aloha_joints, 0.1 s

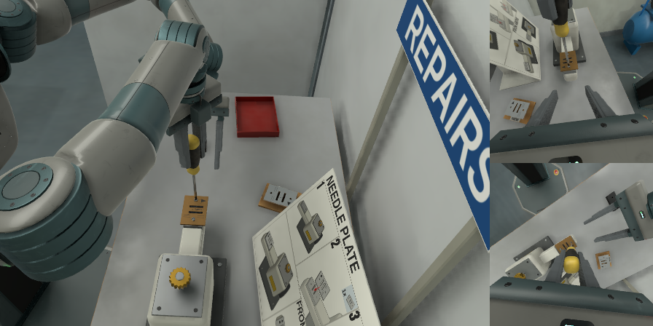R joints 104 -4 -90 90 -77 88 120, 498 162 264, 0 1 -100, 45 89 1, 29. L joints 68 78 -82 126 103 -46 -39, 475 258 129, 16 -65 -74, -97 -24 0, 70. Torso joints 668. Base. Camera 724 -343 870, -15 64 -75, 96 27 4
[1.182, 1.353, -1.437, 2.192, 1.799, -0.794, -0.686, 0.54, 1.810, -0.061, -1.577, 1.578, -1.337, 1.541, 2.101, 0.23, 0.668, 0.000, 0.000, 0.000]

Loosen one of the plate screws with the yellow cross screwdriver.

[1.183, 1.353, -1.437, 2.192, 1.800, -0.795, -0.686, 0.54, 1.802, -0.063, -1.573, 1.573, -1.342, 1.548, 2.007, 0.00, 0.668, 0.000, 0.000, 0.000]
